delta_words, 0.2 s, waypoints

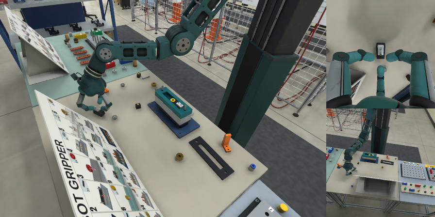R -247 513 546, 0 100 1, 86 0 52, 30, tips 0 -24 136, 19 11 136, -21 12 137. Base. Camera 551, 2 68 73, 100 -4 0

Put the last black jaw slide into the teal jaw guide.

R down 17 ccw 1 close 1t500500500i500500500m500500500 B500500500
